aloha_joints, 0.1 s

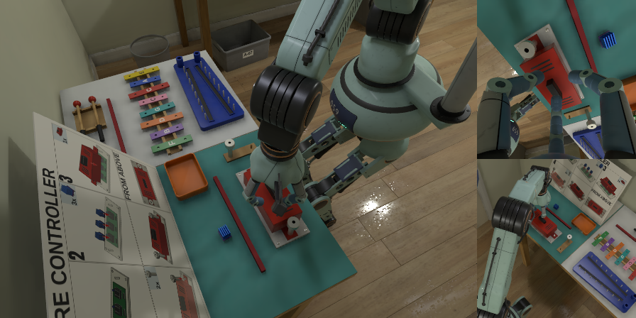R joints -35 25 91 -7 56 90, 419 298 901, -1 0 -100, 62 -79 0, 40, tips 0 -28 146, 24 13 146, -25 14 147. Torso joints 185. Camera 573 555 1420, -19 -56 -81, -94 33 -1
[-0.609, 0.441, 1.581, -0.126, 0.975, 1.578, 0.28, 0.000, -0.028, 0.146, 0.024, 0.013, 0.146, -0.025, 0.014, 0.147, 0.185]

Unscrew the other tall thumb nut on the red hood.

[-0.634, 0.450, 1.570, -0.128, 0.980, 1.874, 0.28, 0.000, -0.028, 0.146, 0.024, 0.014, 0.146, -0.025, 0.014, 0.147, 0.184]
